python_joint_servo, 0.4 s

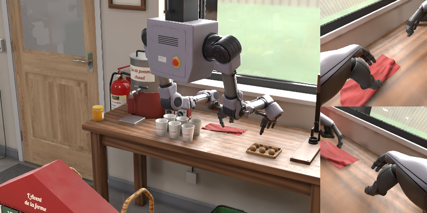R joints 20 -9 67 32 -52 -35, 582 -67 866, 4 35 -94, 87 45 20, 58, tips 15 10 125, 24 83 125, 5 83 125, -14 83 121, -36 84 109. L joints 6 -9 82 10 -45 -5, 539 143 858, 11 -28 -95, -99 4 -13, 56, tips 15 -11 124, 24 -82 125, 5 -82 125, -11 -40 66, -27 -37 59. Torso joints 597. Base. Camera -1570 -1486 1850, 66 68 -32, 72 -70 -1
right.servo_j([0.345, -0.157, 1.170, 0.562, -0.902, -0.616])
right.gripper.move(0.058)
right.move_thumb(0.015, 0.010, 0.125)
right.move_index(0.024, 0.083, 0.125)
right.move_middle(0.005, 0.083, 0.125)
right.move_ring(-0.014, 0.083, 0.121)
right.move_little(-0.036, 0.084, 0.109)
left.servo_j([0.105, -0.161, 1.439, 0.175, -0.783, -0.080])
left.gripper.move(0.056)
left.move_thumb(0.015, -0.011, 0.124)
left.move_index(0.024, -0.082, 0.125)
left.move_middle(0.005, -0.082, 0.125)
left.move_ring(-0.011, -0.040, 0.066)
left.move_little(-0.027, -0.037, 0.059)
torso.move(0.597)
base.move(0.000, 0.000, 0.000)

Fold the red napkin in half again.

right.move_thumb(0.015, 0.011, 0.125)
left.servo_j([0.069, -0.156, 1.443, 0.004, -0.765, 0.021])
left.gripper.move(0.037)
left.move_thumb(0.015, -0.020, 0.124)
left.move_index(0.023, -0.071, 0.125)
left.move_middle(0.005, -0.072, 0.125)
